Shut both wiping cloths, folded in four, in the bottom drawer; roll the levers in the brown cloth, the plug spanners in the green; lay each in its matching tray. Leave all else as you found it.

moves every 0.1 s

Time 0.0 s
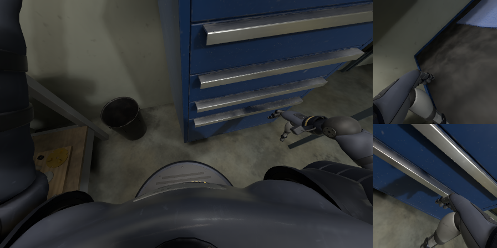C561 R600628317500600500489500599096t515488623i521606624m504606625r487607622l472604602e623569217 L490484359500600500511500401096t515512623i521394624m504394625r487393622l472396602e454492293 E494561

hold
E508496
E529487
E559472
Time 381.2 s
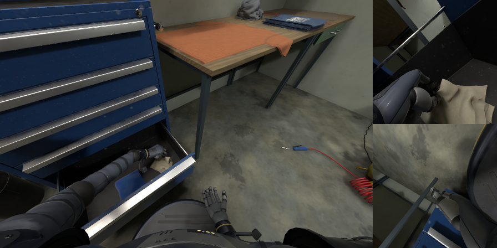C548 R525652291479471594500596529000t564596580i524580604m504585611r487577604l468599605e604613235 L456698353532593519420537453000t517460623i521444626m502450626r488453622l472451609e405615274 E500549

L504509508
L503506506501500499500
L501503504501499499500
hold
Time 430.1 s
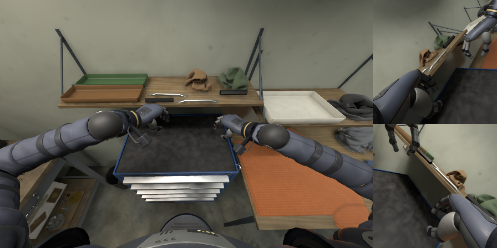C548 R532605336483594529450466580032t515524624i521570625m504572625r487572622l473574610e622580263 L471590335520593531448537423025t515473624i521433625m504433625r488432622l473430609e372575281 E500549

R500458504500499501500t500503500m500498500r500496500l500496500 L508469512498501501500
R501458504500498501500t501510498i500493499m500495499l500497500e501482512 L508470514
R501457506t500501500i500498500m500499500e500481514 L508471516499500501500
R501457508500499500500t501508498i500495499m500497499 L509472519499498500500
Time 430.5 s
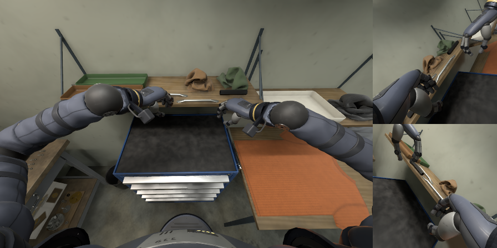C548 R532587339481594529448466579021t516530623i521565625m504568625r487568622l473570609e622572269 L474577341519594528447534422025t515473624i521433625m504433625r488432622l473430609e378568290 E500549

R501459511t499496501i500502500m500499500 L509475522500497500500
R502461516 L509479525500496500500
R503467525500501500500i500503501 L509482528500496500500
R505473532500502500500 L509486530501496500500
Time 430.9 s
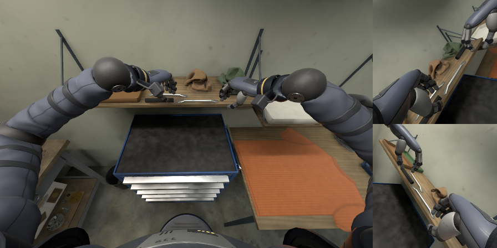C548 R532572344481594528448466578024t515528624i521566625m504567625r487568622l473570609e618568278 L478569350518594529451534420025t515473624i521433625m504433625r488432622l473430609e386564299 E500549

R507480536500503500500t500499500 L508492532501496500500
R508486539 L507496533500496500500
R507493540501503500500 L507499533500497500500
R506498540501504500500 L507501532501497500500
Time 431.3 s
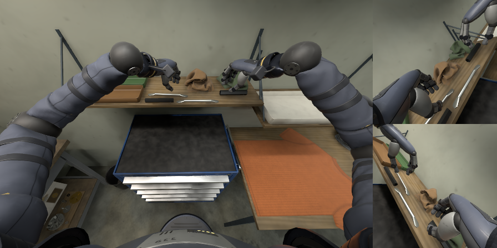C548 R536564362482594529451466581026t515526624i521567626m504567625r487568622l473570609e612567287 L482565366516594529455534417025t515473624i521433625m504433625r488432622l473430609e394562305 E500549

R504502537 L506503530501497500500
R503504533500502500500 L505504526e511497507
R503505527500502500500 L503505521501498500500
R502505520501502500500 L502504516
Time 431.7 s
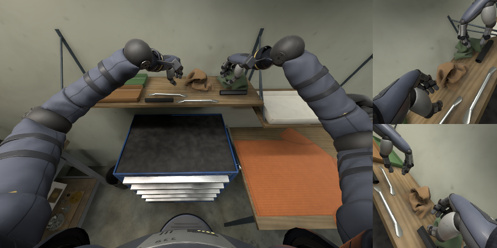C548 R538566377483594529454467582026t515526624i521567626m504567625r487568622l473570609e607567293 L484567377515594530458534416025t515473624i521433625m504433625r488432622l473430609e399561308 E500549

R501504510 L501502508
hold
hold
hold
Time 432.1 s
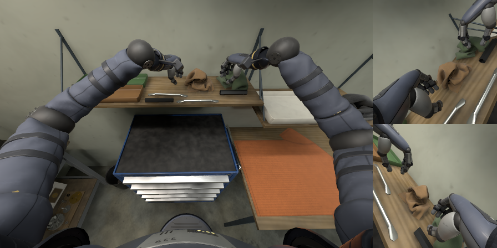C548 R538567379484594530455466582026t515526624i521567626m504567625r487568622l473570609e606567294 L484568379515594531458534416025t515473624i521433625m504433625r488432622l473430609e400562309 E500549

hold
hold
R502498498 L502500501499498500500
R504497494 L505500502498497500500
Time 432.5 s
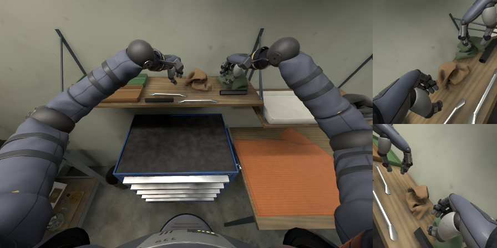C548 R538566379484594530455466582026t515526624i521567626m504567625r487568622l473570609e606567294 L484568380515594531460534415025t515473624i521433625m504433625r488432622l473430609e401562309 E500549

R507495491 L508500503497496501500
R509495489500499500500 L509501503496494501500
R510495487 L509502505496493501500
R510495485500499500500 L509503506495493501500
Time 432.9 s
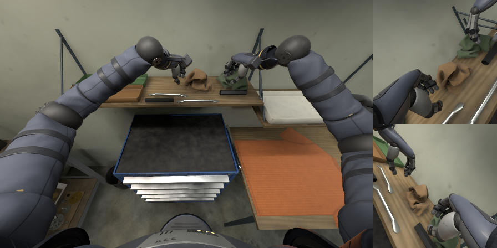C548 R541564375484594530454466582026t515526624i521567626m504567625r487568622l473570609e609567290 L487568381511596527466529410025t515473624i521433625m504433625r488432622l473430609e407560312 E500549

R510494484500499500500 L509503506495492502500
R509494483e513494486 L509504506495492502500
R509495483499499500500 L509505505495492501500
R509496483499498500500 L508505505495492501500
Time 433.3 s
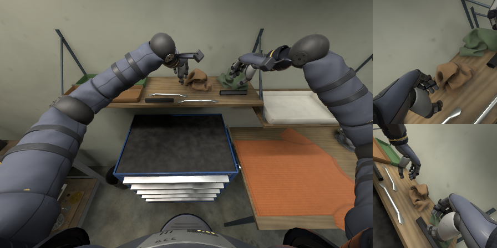C548 R545562368483594530453466581026t515526624i521567626m504567625r487568622l473570609e615565284 L491570384506598520477521405025t515473624i521433625m504433625r488432622l473430609e415558315 E500549

R508498483 L507506505495492502500
R508499483500499500500 L507507505495492502500
R507499483500498501500 L507507506496492501500
R507499483500496501500 L507506506496492501500
